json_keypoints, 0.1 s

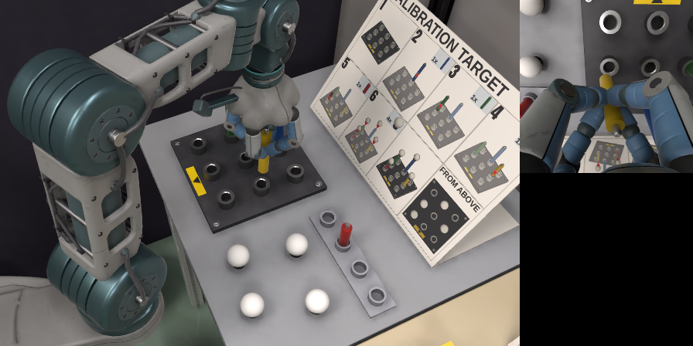R 368 -354 139, -1 0 -100, 95 -31 0, 11, tips 0 -7 155, 13 0 152, 0 23 157, -13 0 152. Base. Camera -207 -368 823, 60 2 -80, 3 -100 -1
{"arm": {"points": [368.3, -353.3, 258.6, 352.9, -348.7, 138.6, 382.5, -358.3, 138.5], "thumb": [0.0, -7.4, 155.3], "index": [12.6, 0.0, 152.0], "middle": [0.0, 22.8, 156.9], "ring": [-12.7, 0.0, 152.4]}, "base": [0.0, 0.0, 0.000]}

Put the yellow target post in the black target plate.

{"arm": {"points": [371.7, -349.2, 242.2, 361.9, -346.1, 122.2, 380.9, -352.2, 122.2], "thumb": [0.0, 16.6, 138.2], "index": [-14.4, 2.5, 133.0], "middle": [-1.0, -22.2, 121.8], "ring": [17.3, 2.0, 129.9]}, "base": [0.2, 0.0, 0.000]}
